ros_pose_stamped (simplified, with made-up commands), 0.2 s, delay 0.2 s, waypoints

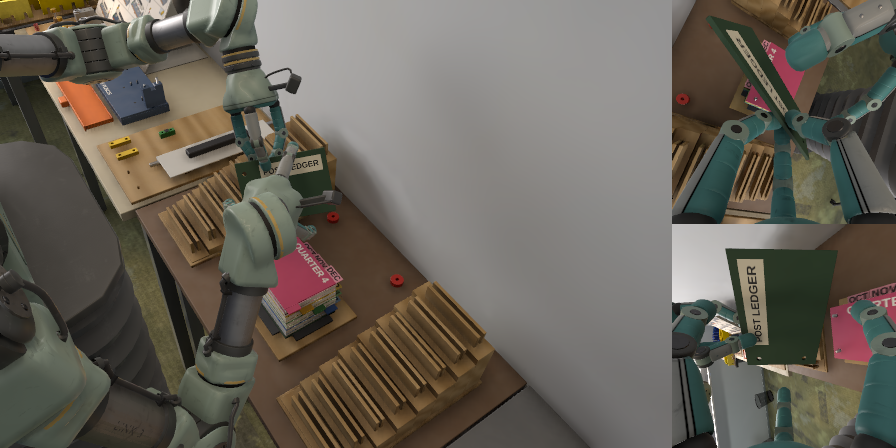R 460 13 250, 50 67 -55, -53 -27 -80, 142, tips 0 -79 146, 68 39 146, -68 39 146. L 480 81 262, -9 -55 -83, -52 -68 52, 0, tips 0 9 146, 5 -5 146, -5 -5 146. Base. Camera 137 -542 870, 43 53 -73, 81 -58 5
right_pose: {position: {x: 0.4605, y: 0.0132, z: 0.2502}, orientation: {x: -0.791, y: 0.388, z: -0.088, w: 0.465}}
right_gripper: {position: 0.1416}
right_thumb: {thumb_x: 0.0000, thumb_y: -0.0793, thumb_z: 0.1463}
right_index: {index_x: 0.0680, index_y: 0.0395, index_z: 0.1465}
right_middle: {middle_x: -0.0680, middle_y: 0.0393, middle_z: 0.1463}
left_pose: {position: {x: 0.4799, y: 0.0814, z: 0.2621}, orientation: {x: 0.916, y: -0.271, z: 0.036, w: 0.292}}
left_gripper: {position: 0.0000}
left_thumb: {thumb_x: 0.0000, thumb_y: 0.0088, thumb_z: 0.1463}
left_index: {index_x: 0.0052, index_y: -0.0049, index_z: 0.1459}
left_middle: {middle_x: -0.0048, middle_y: -0.0049, middle_z: 0.1460}
base: {forward: 0.0000, left: 0.0000, turn_left: 0.000}

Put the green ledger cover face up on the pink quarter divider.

right_pose: {position: {x: 0.4628, y: 0.0171, z: 0.2476}, orientation: {x: -0.791, y: 0.380, z: -0.091, w: 0.471}}
right_gripper: {position: 0.1411}
right_thumb: {thumb_x: 0.0000, thumb_y: -0.0782, thumb_z: 0.1468}
right_index: {index_x: 0.0675, index_y: 0.0390, index_z: 0.1467}
right_middle: {middle_x: -0.0675, middle_y: 0.0389, middle_z: 0.1465}
left_pose: {position: {x: 0.4802, y: 0.0804, z: 0.2625}, orientation: {x: 0.917, y: -0.262, z: 0.038, w: 0.299}}
left_gripper: {position: 0.0318}
left_thumb: {thumb_x: 0.0000, thumb_y: -0.0177, thumb_z: 0.1283}
left_index: {index_x: -0.0234, index_y: 0.0133, index_z: 0.1187}
left_middle: {middle_x: 0.0236, middle_y: 0.0138, middle_z: 0.1188}
base: {forward: 0.0002, left: -0.0001, turn_left: 0.000}
